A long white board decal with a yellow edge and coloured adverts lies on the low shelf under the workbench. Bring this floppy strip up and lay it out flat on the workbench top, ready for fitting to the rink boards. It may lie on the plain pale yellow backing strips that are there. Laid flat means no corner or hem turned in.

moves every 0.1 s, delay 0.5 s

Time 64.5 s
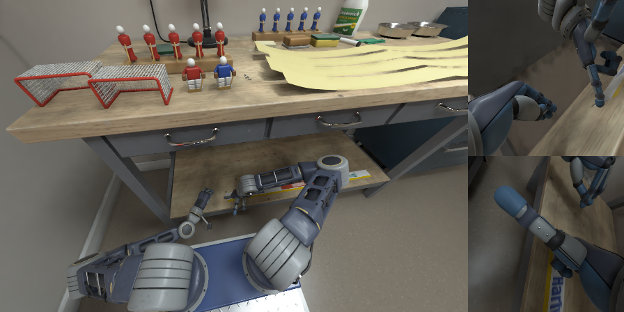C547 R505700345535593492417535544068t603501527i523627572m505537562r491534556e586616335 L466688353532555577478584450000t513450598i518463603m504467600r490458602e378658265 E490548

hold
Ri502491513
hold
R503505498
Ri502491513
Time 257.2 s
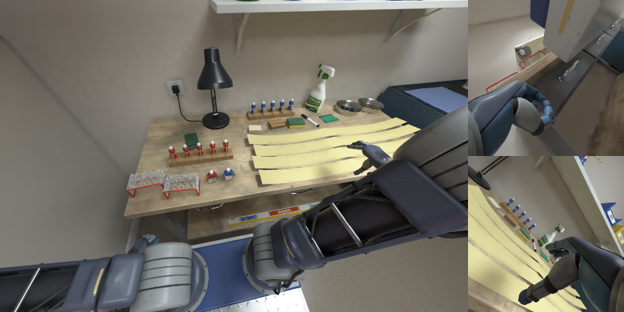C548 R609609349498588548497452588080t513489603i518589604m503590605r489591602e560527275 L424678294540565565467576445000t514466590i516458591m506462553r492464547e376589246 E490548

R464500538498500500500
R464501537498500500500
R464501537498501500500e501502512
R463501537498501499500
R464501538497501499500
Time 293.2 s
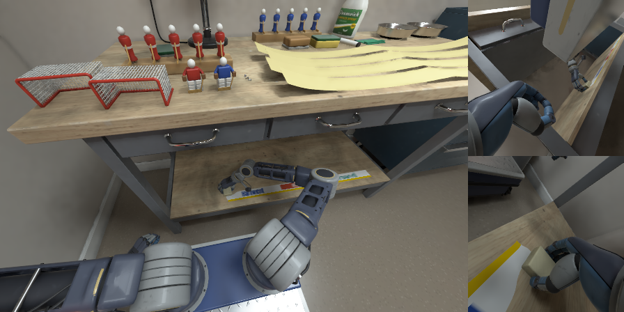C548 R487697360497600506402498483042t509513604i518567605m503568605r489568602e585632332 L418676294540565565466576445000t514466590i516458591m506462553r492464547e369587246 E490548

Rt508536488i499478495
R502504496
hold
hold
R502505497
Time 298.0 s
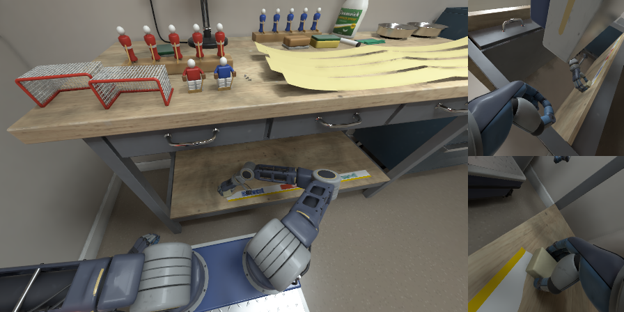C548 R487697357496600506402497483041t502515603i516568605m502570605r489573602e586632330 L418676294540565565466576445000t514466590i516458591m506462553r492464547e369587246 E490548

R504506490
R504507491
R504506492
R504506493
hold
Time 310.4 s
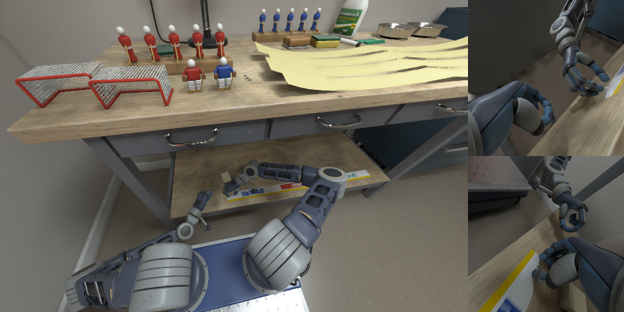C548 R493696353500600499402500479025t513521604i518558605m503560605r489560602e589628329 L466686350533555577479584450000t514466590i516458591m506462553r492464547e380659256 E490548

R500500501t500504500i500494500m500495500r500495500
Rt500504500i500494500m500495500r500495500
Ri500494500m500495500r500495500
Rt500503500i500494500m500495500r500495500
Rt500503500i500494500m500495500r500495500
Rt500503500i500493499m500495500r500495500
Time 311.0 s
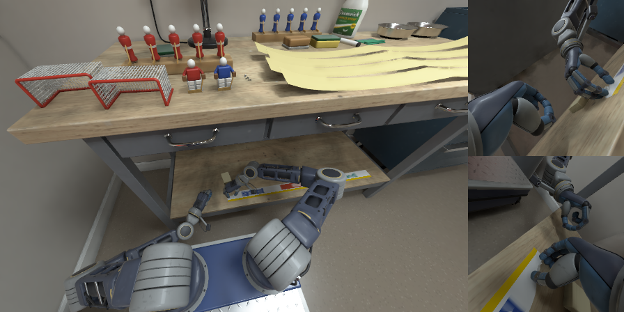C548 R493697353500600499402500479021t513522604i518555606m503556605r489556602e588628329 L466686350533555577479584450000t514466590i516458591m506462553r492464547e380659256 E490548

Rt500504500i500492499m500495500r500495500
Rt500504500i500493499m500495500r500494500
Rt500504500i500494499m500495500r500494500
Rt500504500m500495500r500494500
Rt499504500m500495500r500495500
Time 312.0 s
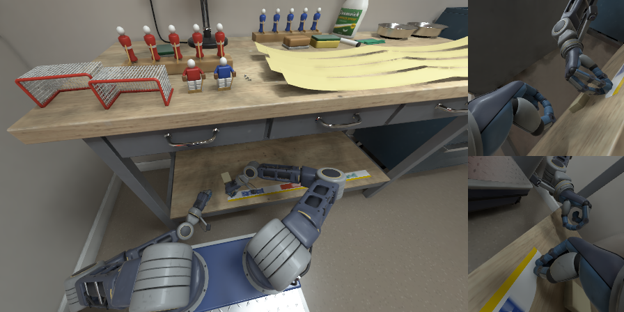C548 R493697354500600499402500479000t513531605i518540605m503542606r489540603e588628329 L466686350533555577479584450000t514466590i516458591m506462553r492464547e380658256 E490548

R500498500t502517493i499493497m501495496
R500497499t504529485i498485493m502491494
R500496499t505539477i497478488m502489493
R499496500t506536479
R500497500t507528483m501494497
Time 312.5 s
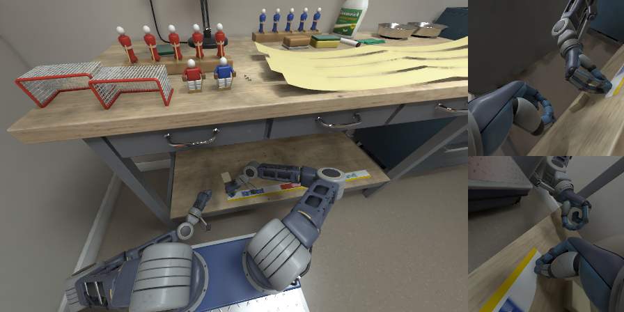C548 R493697354500600499402500479000t512533606i518541605m503539606r489538603e588628329 L466686350533555577479584450000t514466590i516458591m506462553r492464547e380659256 E490548

R500497500t506523485
R500496500
R500495499
R500496499t502488504i500503501m499509503r500504500
R500497500
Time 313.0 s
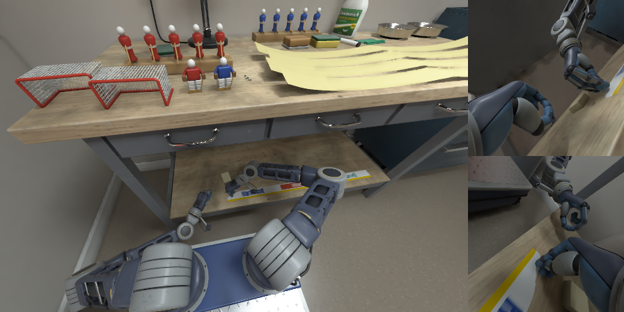C548 R493696354500600499402500479000t511549600i518538604m504533602r489538603e588627329 L466686350533555577479584450000t514466590i516458591m506462553r492464547e380659256 E490548

hold
Rt502502499i499494498m500505503
Rt502505498i498492497m500505503
Rt502504498i498493497
Rt501491503i499500500m499508504
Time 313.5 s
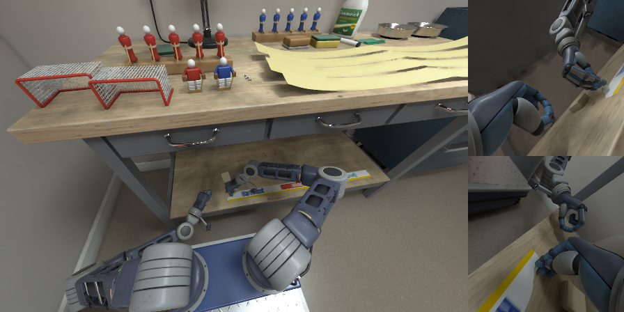C548 R493694354500600499402500479000t511547601i518541605m504533602r489540602e589626329 L466686350533555577479584450000t514466590i516458591m506462553r492464547e380659256 E490548

Rt502495502i500498499m499507504
Rt502499501i500496499
Rt503505498i499492497m500505503
Rt503507497i499492497
Rt502500500i499495498m499506503
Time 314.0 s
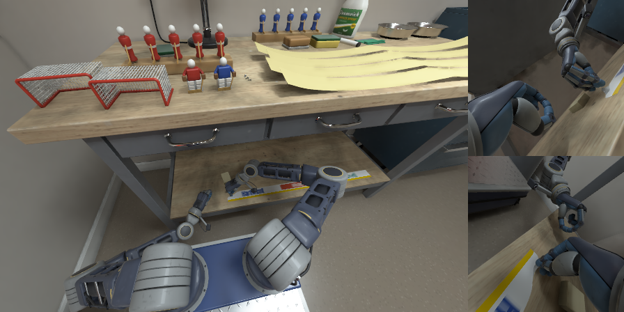C548 R493694354500600499402500479000t511546601i517541605m504533600r489542603e589626329 L466686350533555577479584450000t514466590i516458591m506462553r492464547e380659256 E490548

Rt501491503i499501500m499508504
hold
R500498500m499508505
R500495500t502502500i499495498m499506504e501500499
R500491500t503505498i499493497m500505503e501499499
R500490500t502500500i499496498m499506504
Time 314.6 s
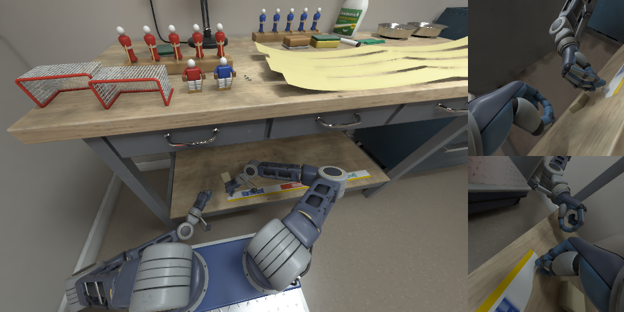C548 R493694354500600499402500479000t511545601i518541605m504533600r489542603e589626329 L466686350533555577479584450000t514466590i516458591m506462553r492464547e380659256 E490548

R500491500t501492503i499500500m499508505
Rt501493503
Rt502498501i499497499m499507504
R500499499t502496501i500498499m499508504
hold
Rt502498501i499497499m499507504
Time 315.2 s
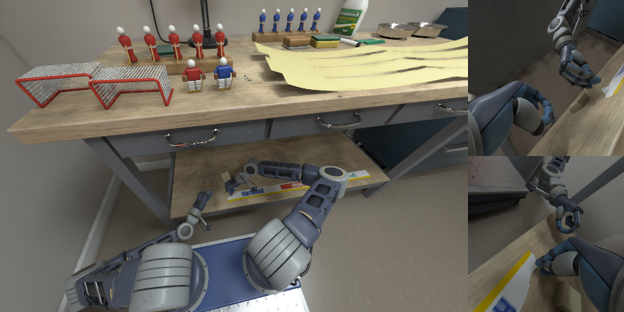C548 R493691354500600499402500479000t511545602i518541605m504533600r489542603e589624329 L466686350533555577479584450000t514466590i516458591m506462553r492464547e380659256 E490548

Rt502502500i499495498m500503502
Rt502500500i499498499
Rt501487504i500511503m500501496r501496496
Rt499470506i499529503m501497482r503488483
Rt501451504i497540501m501500469r503487466
Rt498451502i496539498m501504468r501496461
R500499500t499468497i496524496m500506480
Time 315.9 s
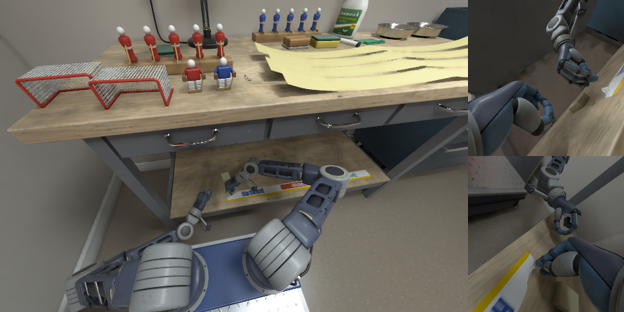C548 R493690354500600499402500479000t511545602i518541605m504533600r489542603e589624329 L466686350533555577479584450000t514466590i516458591m506462553r492464547e380659256 E490548

Rt501483496i497513496m500504493
Ri498506498m500502498r500501497
Rr500502497
hold
Rt500507501i500496501
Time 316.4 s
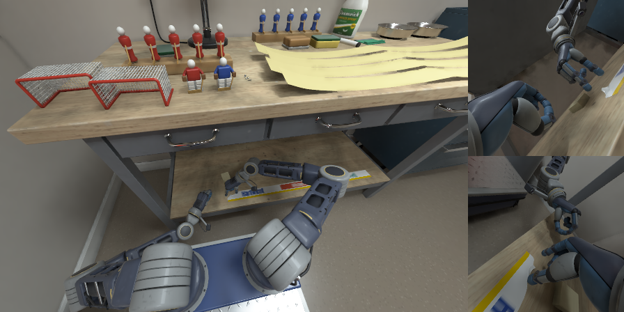C548 R493690354500600499402500479043t511501606i515580607m505534566r492530564e589624329 L466686350533555577479584450000t514466590i516458591m506462553r492464547e380659256 E490548

R500499500500502500500t500517501i500488501
R500499500500505500500
R500499500500508500500t500513500i500487500
R500499499500511500500t500513500i500487500
R499500499501514500500t500514500i500486500e506499494
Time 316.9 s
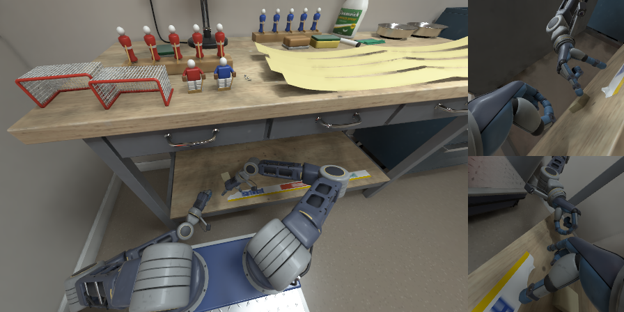C548 R493690354500600499402500479061t513490603i513589604m505537562r492534556e589624329 L466686350533555577479584450000t514466590i516458591m506462553r492464547e380659256 E490548

R499500500501516500500t500507500i500487500
R499500500500517500500i500495500
R500500500500517500500t500501500i500496500
R500500499500518500500t500502500i500497500
R500500499500518500500t500501500i500499500
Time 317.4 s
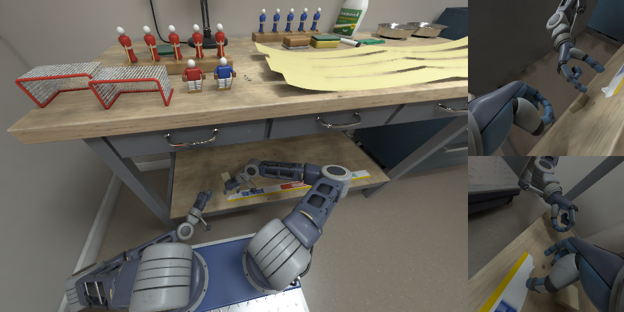C548 R493690354500600499400500493029t513512604i513569605m505537562r492534555e591623327 L466686350533555577479584450000t514466590i516458591m506462553r492464547e380659256 E490548

R499500500500518500500t500508499i500492499m500500499e504524488
R500500500500518500500t500502500i500499500m500499500
R500501500500518500500t500508499i501493499r500500499e501520491
R500502500501517500500t500498500i500503500m500500501r500499500e499512496
R500503500501517500500e498508499
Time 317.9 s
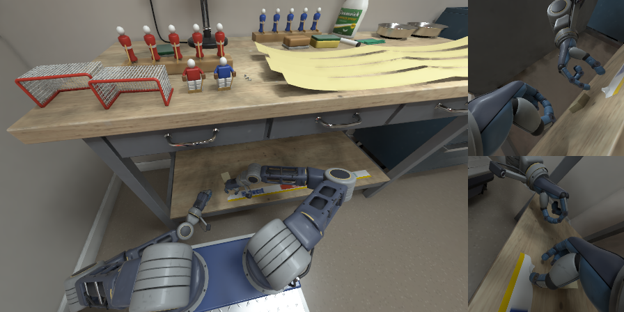C548 R493691354500600500403500525018t513518604i513559605m505537562r492534555e593626323 L466686350533555577479584450000t514466590i516458591m506462553r492464547e380658256 E490548

R500504499500517500500i499504501r500500501e497507501
R500506499500515500500e496509501
R499508499500511500500e496511500
R499509500500506500500e497506501
R500509500e498499503 L500499500
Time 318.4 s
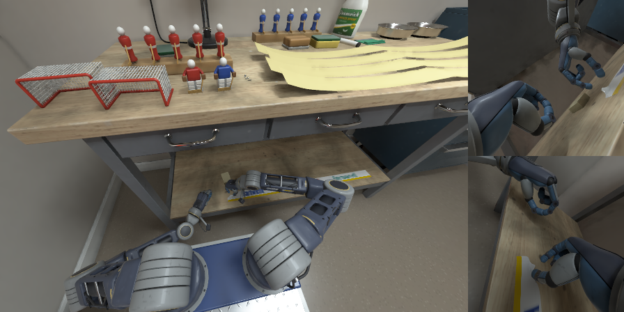C548 R493692354500600500416500555010t513523604i513556605m505536562r492534555e593636320 L466686350533555577479584450000t514466590i516458591m506462553r492464547e380659256 E490548

R501506500e500497502
hold
hold
hold
Rt500504501i500494500
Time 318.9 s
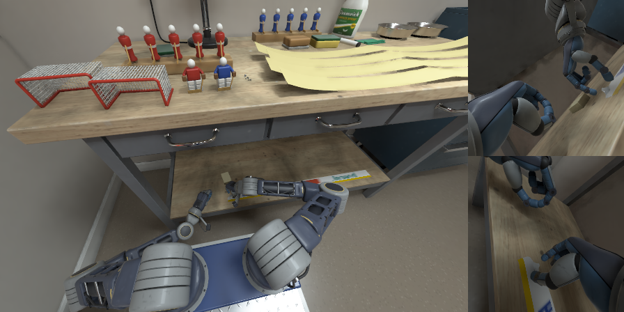C548 R493696354500600500429500571015t513520604i513559606m505537563r492534556e592639320 L466686350533555577479584450000t514466590i516458591m506462553r492464547e380658256 E490548

hold
Rt499505500i500494500
Rt500506500i501493500
Rt500506500i501494500
Rt500505500i501493500
Rt500505500i501493500
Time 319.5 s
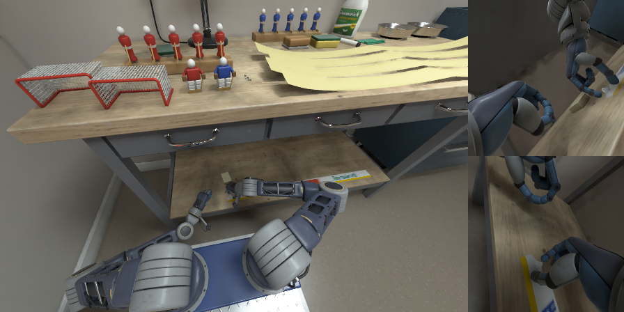C548 R493697354500600500429500571011t513522605i513555606m505537563r492534556e592638320 L466686350533555577479584450000t514466590i516458591m506462553r492464547e380658256 E490548

Rt500506500i501493499
Rt500505500i501493498
Rt500506500i501493498
Rt500508499i500497499
Rt500509499
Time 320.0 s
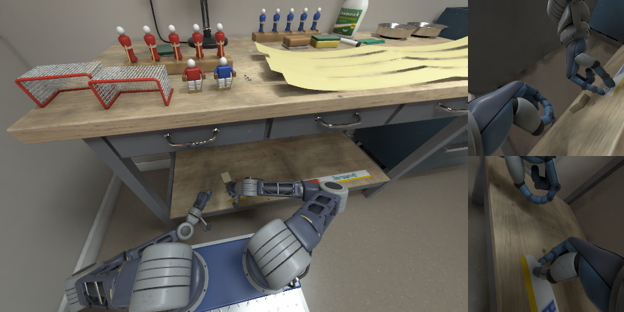C548 R493697354500600500429500570000t513530605i514547606m505537563r492534556e592638320 L466686350533555577479584450000t514466590i516458591m506462553r492464547e380658256 E490548

Rt501508498i501493498r500500499
Rt502512496i502488496m500500498r500500498
Rt502517494i503482493m500500497r500500497
hold
Rm500500497r500500498
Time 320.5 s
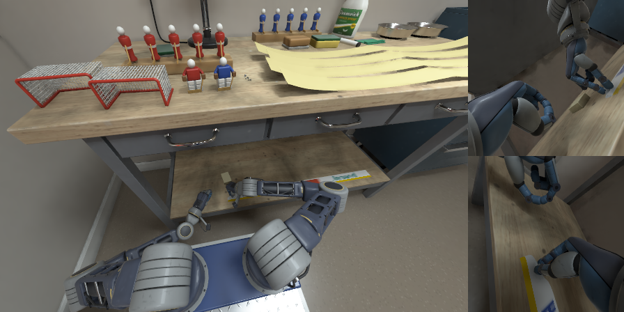C548 R493697354500600500429500570000t512533606i514546606m505537563r492534556e592638320 L466686350533555577479584450000t514466590i516458591m506462553r492464547e380659256 E490548

Rm500500497r500500498
Rr500500498
Rm500500497r500500498
Rr500500498
Rm500500498r500500498
Rm500500498r500501498
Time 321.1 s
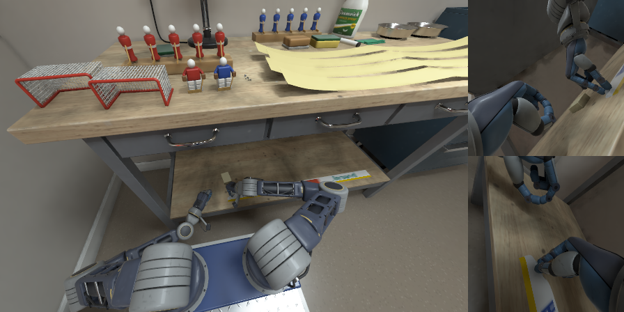C548 R493697354500600500429500571000t513535606i515546606m505537558r492534552e592638320 L466686350533555577479584450000t514466590i516458591m506462553r492464547e380658256 E490548

Rm500500498r500501498
R500499498
R500498498m500501499r500501499
R500497499m500501499r500501499
hold
R500497499
R500497499
R500497500
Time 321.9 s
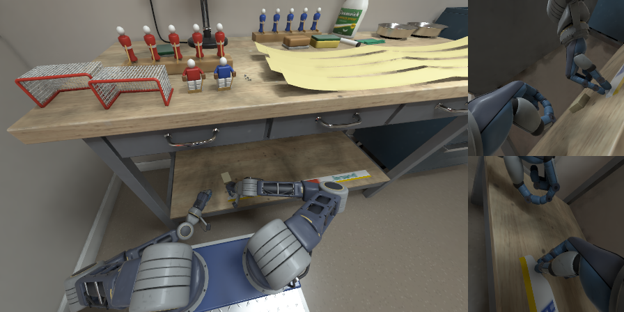C548 R493697354500600500429500571000t513536605i515546606m505537553r492535548e592638320 L466686350533555577479584450000t514466590i516458591m506462553r492464547e380659256 E490548

R500497500
R500496500
hold
R500496500
R500495500
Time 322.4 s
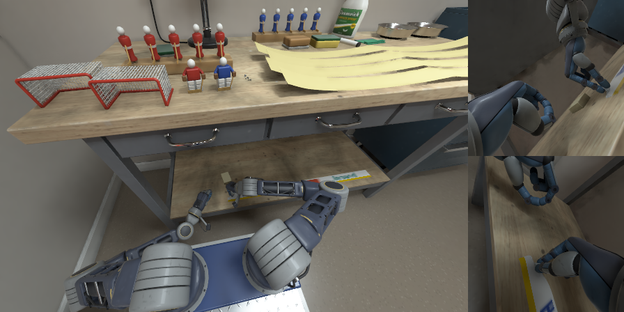C548 R493696354500600500429500571000t512536605i515545606m505538553r492536547e592638321 L466686350533555577479584450000t514466590i516458591m506462553r492464547e380658256 E490548

hold
R500497499
hold
hold
hold
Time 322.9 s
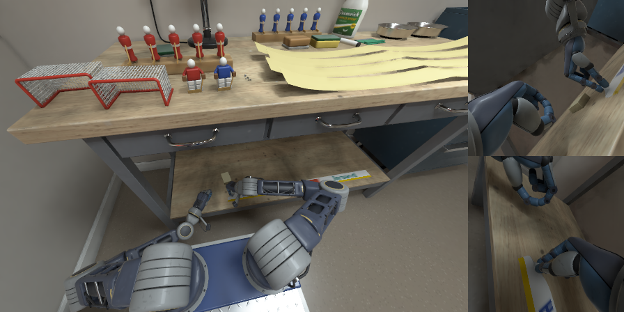C548 R493695354500600500429500571000t512536605i515545606m505538553r492536547e592637321 L466686350533555577479584450000t514466590i516458591m506462553r492464547e380658256 E490548

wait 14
Rt502518494i502481492
Rt503522491i503477489
R500497500t503522491i503476489
R500496500
R500495500
R500496500
R500496500
R500496500
R499495499
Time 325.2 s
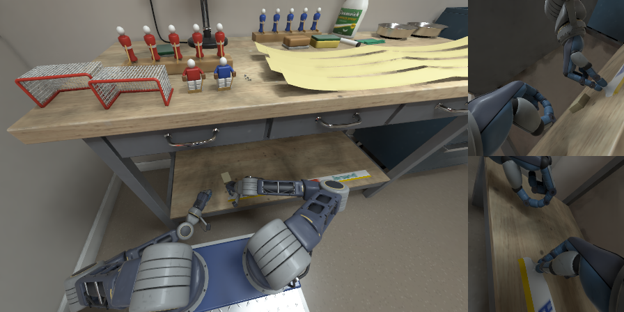C548 R493694354500600500429500571000t512536605i514545606m505538553r492536547e592637321 L466686350533555577479584450000t514466590i516458591m506462553r492464547e380658256 E490548

R499495499
R499495500
R500495500
hold
R499496500
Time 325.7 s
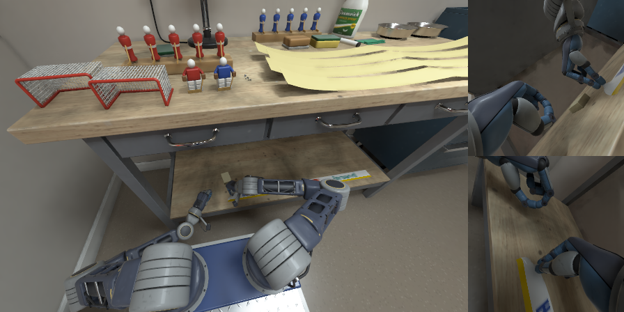C548 R493693354500600500429500571000t511535606i514544606m505538553r492536547e592636321 L466686350533555577479584450000t514466590i516458591m506462553r492464547e380659256 E490548

R499496500
hold
hold
hold
hold
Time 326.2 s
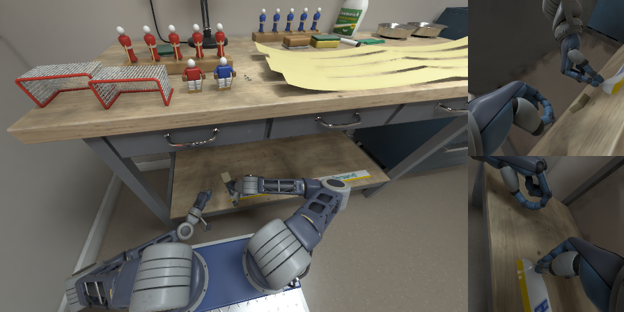C548 R493692354500600500429500571000t512535606i514544606m505538553r492536547e592635322 L466686350533555577479584450000t514466590i516458591m506462553r492464547e380658256 E490548

R500496499
R500494499
R501493499
R501493499
R501493499
R500493499
R500492499
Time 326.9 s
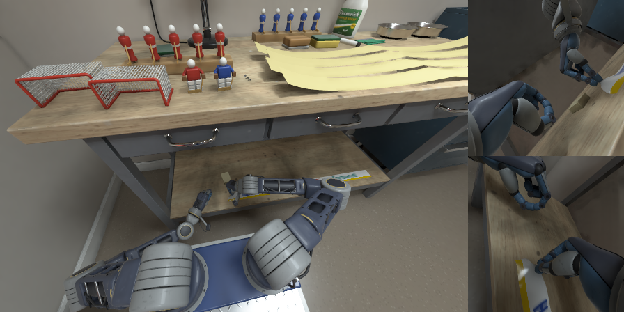C548 R493691354500600500429500571000t512535606i514544606m505538553r492536547e592634322 L466686350533555577479584450000t514466590i516458591m506462553r492464547e380658256 E490548

R501493498
R501494498
R501494498
R501494499
R502494499
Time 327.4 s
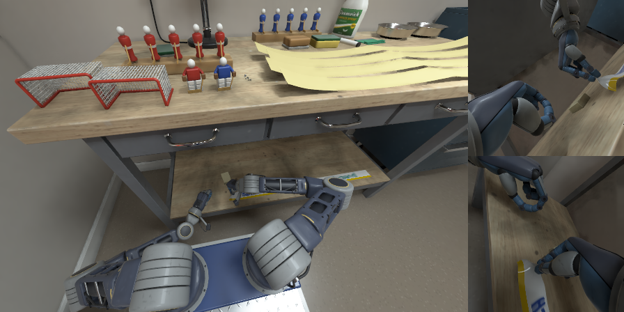C548 R494689353500600500429500571000t512534606i514543605m505538553r492536547e593632321 L466686350533555577479584450000t514466590i516458591m506462553r492464547e380658256 E490548

R502494499
R502494499
R501494498
R501495498
hold
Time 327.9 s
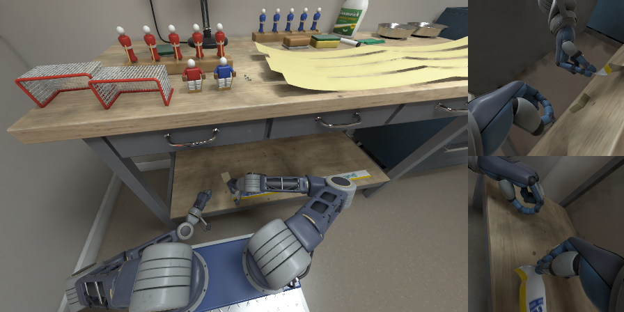C548 R495686353500600500429500570000t511534606i515542605m505538553r492536547e594629321 L466686350533555577479584450000t514466590i516458591m506462553r492464547e380659256 E490548

R500498499
hold
hold
R501495498t504522492i503481491
R502491496t504520493i503483492
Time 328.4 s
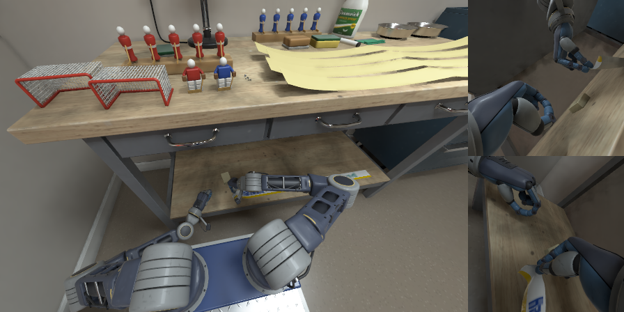C548 R496684352500600500429500571000t510534606i515542605m505538553r492536547e595627320 L466686350533555577479584450000t514466590i516458591m506462553r492464547e380659256 E490548

R503489495t504518493i502485493
R503489495t504517494i502486494
R504489495t504516495i502486494
R503489495t504515495i501487495
R502492497
R501495499t503515495i500488495
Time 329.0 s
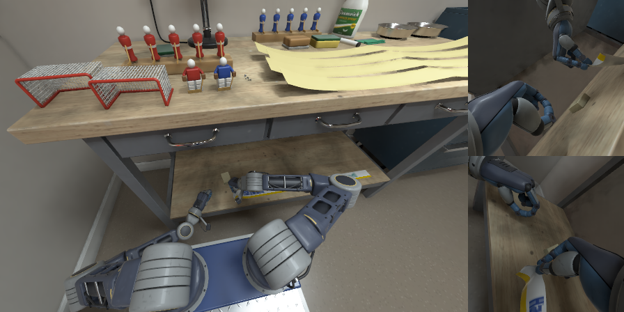C548 R496682351500600500429500571000t509535606i514542605m505538553r492536547e596625320 L466686350533555577479584450000t514466590i516458591m506462553r492464547e380658256 E490548

Rt503515495
hold
Ri496494497
Rt505511497
hold
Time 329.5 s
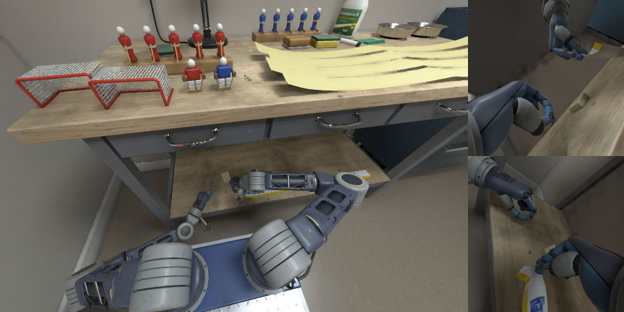C548 R498677350500600500429500571000t510534606i516542605m505538553r492536547e598621318 L466686350533555577479584450000t514466590i516458591m506462553r492464547e380659256 E490548

Ri499495497
hold
R501499499500499501500
R502499499501498501500t507510497i499495498
R503499499502496502500
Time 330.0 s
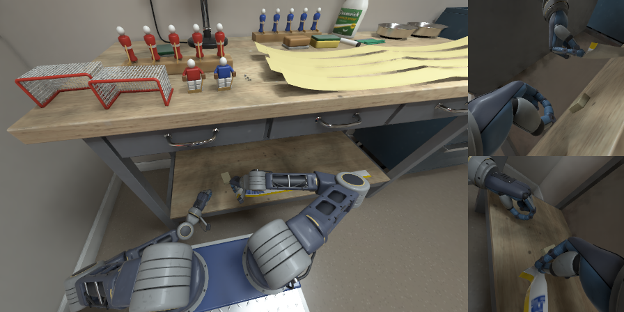C548 R498677350500600500429500571000t506539604i517537603m505538553r492536547e598621318 L466686350533555577479584450000t514466590i516458591m506462553r492464547e380658256 E490548

R505498498502494503500
R508497496503492505500t508511497i501494497
R510497495504491506500
R510496494505490506500
R510496494505490506500
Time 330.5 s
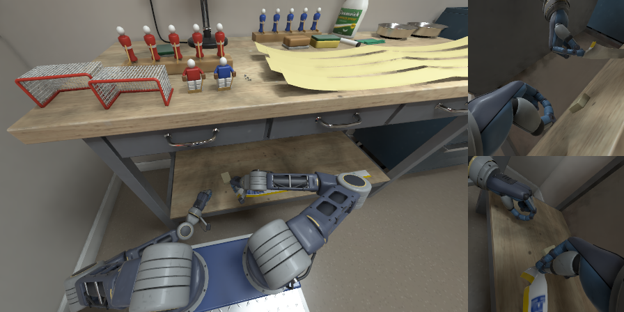C548 R499677349497600501426497567000t505539604i515536603m505539553r492536547e599621316 L466686350533555577479584450000t514466590i516458591m506462553r492464547e380658256 E490548

R510496493504489507500
R511496493504489507500
R511496493504489507500
R511495492503489507500
R511495491502490508500
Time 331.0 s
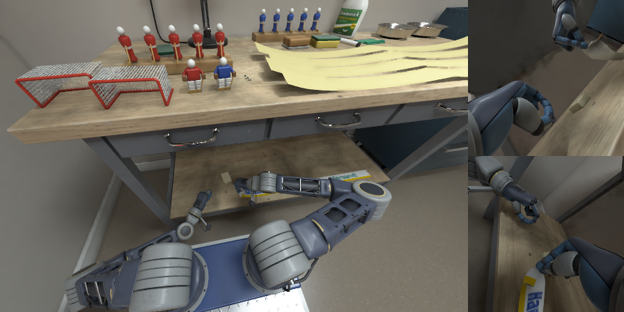C548 R503675347487599507417485554000t505539604i515536603m505539553r492536547e606615304 L465686350533555577479584450000t514466590i516458591m506462553r492464547e380659256 E490548

R512494492502490508500
R513492493502491509500
R512491492502490509500
R511491490502490509500
R511491489502490509500
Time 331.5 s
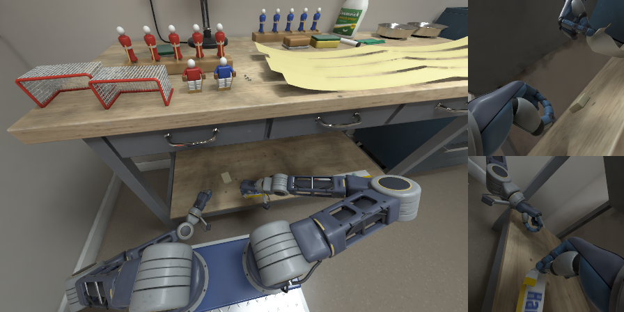C548 R508673343473596509411471535000t506539604i516535602m505539553r492536547e605591301 L466686350533555577479584450000t514466590i516458591m506462553r492464547e380659256 E490548

R512491488502490509500
R512491489502489508500
R510490489501490508500
R509491490501492507500
R508493492501493506500
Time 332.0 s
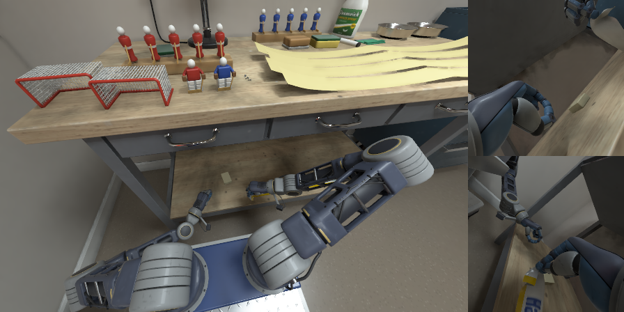C548 R515669338456590507412456518000t506539604i516534602m505539553r492536547e593570309 L466686350533555577479584450000t514466590i516458591m506462553r492464547e380659256 E490548

R506495494501495504500
R503496495500497502500
R501497497500498501500t508511497
hold
hold
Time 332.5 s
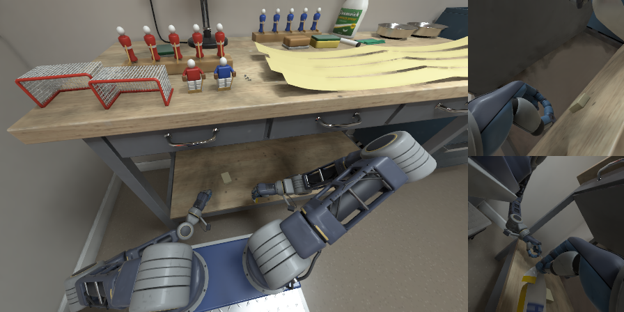C548 R520665333444583501417444502000t506539604i516534602m505539553r492536547e592568309 L465686350533555577479584450000t514466590i516458591m506462553r492464547e380658256 E490548

R504498499500501500500 L499499497500501500500e497495502
R509497498500503500500 L497499494500502500500e493488504
R514495497500504500500 L495498491500503500500e490482504
R517494496500505499500 L493498489500505500500e488478503
R523492495500506499500 L490497486500506501500e485471505
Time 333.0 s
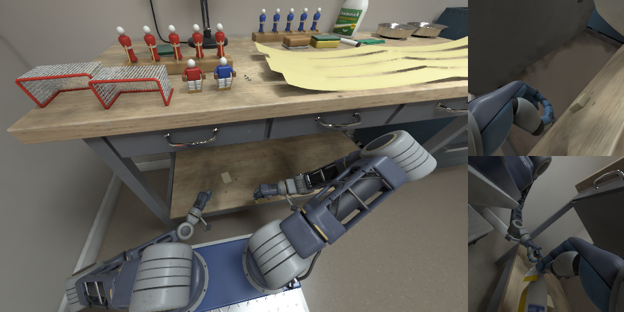C548 R521664332442582499418442500000t506539604i516534602m505539553r492536547e592568309 L465686350533555577479584450000t514466590i516458591m506462553r492464547e380659256 E490548

R526490494500507499500 L489497483500507501500e484465508
R528490493500508499500 L488497482500507500500e485465504
R528490493500508499500 L487497482500507500500
R528489494500508499500 L487497482500507500500
R528489494500508499500e499488478 L488496482499507500500
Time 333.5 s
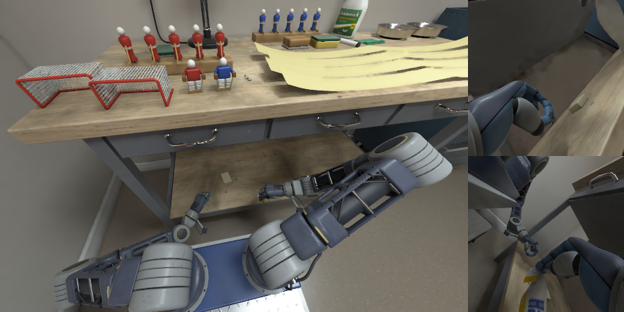C548 R529662330443582504418443506000t506539604i516534602m505539553r492536547e593564302 L462686345538555574475584451000t514466590i516458591m506462553r492464547e374648258 E490548

R528489494500508499500e499490478 L488496483499506500500
R528489495500508499500 L487497483500506500500
R528489495500508499500 L486497483500505500500
R528488495500508499500 L487497483500504500500
R528488495499508499500 L487497483500503500500
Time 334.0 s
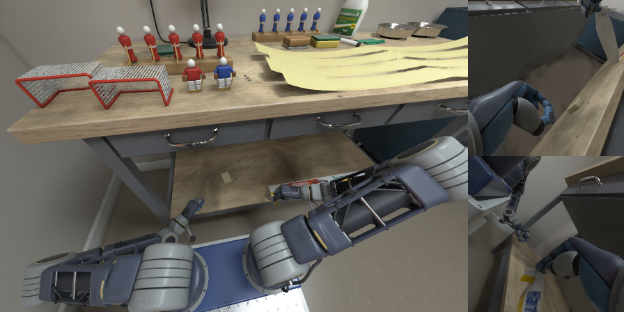C548 R544656327446583512419445519000t506539604i516534602m505539553r492536547e593557290 L456684335547556568468583454000t514466590i516458591m506462553r492464547e368631259 E490548

R528488495499509499500 L487496484500503500500
R528488495499510499500e495492484 L486496484500503500500
R527488496499510499500e495493484 L486496483500503500500
R527488496499510499500e495493487 L486496483500503500500
R527488496499510498500e494492489 L486496484500503500500
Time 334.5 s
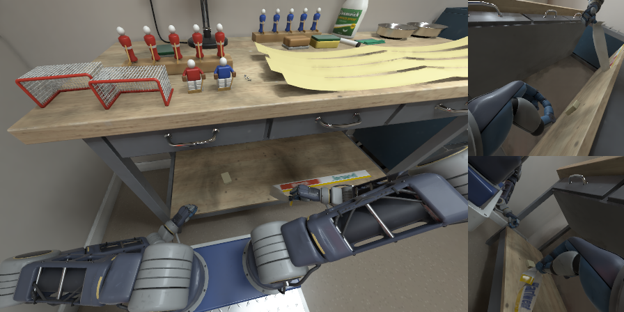C548 R559650325450585519421447531000t506539604i516534602m505539553r492536547e590551282 L449683326553556564465583457000t514466590i516458591m506462553r492464547e366619258 E490548

R528487496499510498500 L486496484
R528487496499510499500 L486497484
R527487496499510499500 L486496484499498501500
R526487496499510499500 L486496484499497502500
R527487496499511499500 L486496484499496501500
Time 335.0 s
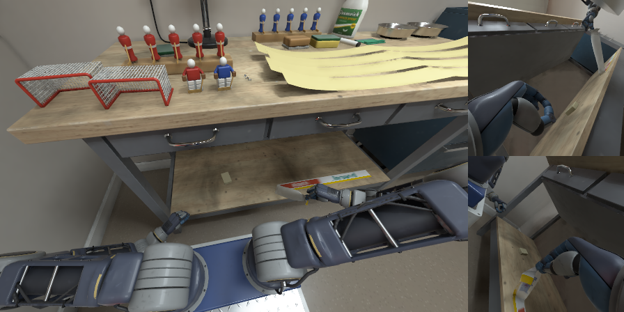C548 R574644323457586526427449546000t506539604i516534602m505539553r492536547e587547274 L442680317556556561462583459000t514466590i516458591m506462553r492464547e366609256 E490548

R527487497499511498500 L486496484498496501500e503487482
R527487497499511498500 L485496485498496501500
R527486497499510499500 L485496485498496501500
R527485497499510499500e497496492 L485496485498496502500
R527486498499511499500 L486496484499496502500
